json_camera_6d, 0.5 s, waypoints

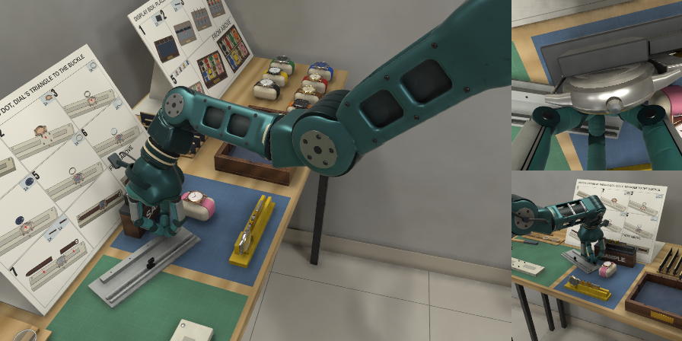R -170 105 884, 0 78 63, 87 -30 38, 2, tips 0 -7 152, 10 6 151, -8 5 152. Base. Camera 665, 0 -78 -63
{"arm": {"position": [-0.170, 0.105, 0.884], "rotation": [-0.486, -0.549, 0.680, 0.874, -0.304, 0.380], "gripper": 0.002, "thumb": [0.000, -0.007, 0.152], "index": [0.010, 0.006, 0.151], "middle": [-0.008, 0.005, 0.152]}, "base": [0.000, 0.000, 0.000]}

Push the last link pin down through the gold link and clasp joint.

{"arm": {"position": [-0.165, 0.092, 0.876], "rotation": [-0.486, -0.551, 0.678, 0.874, -0.304, 0.380], "gripper": 0.001, "thumb": [0.000, -0.006, 0.151], "index": [0.007, 0.004, 0.150], "middle": [-0.004, 0.002, 0.150]}, "base": [0.000, 0.000, 0.001]}
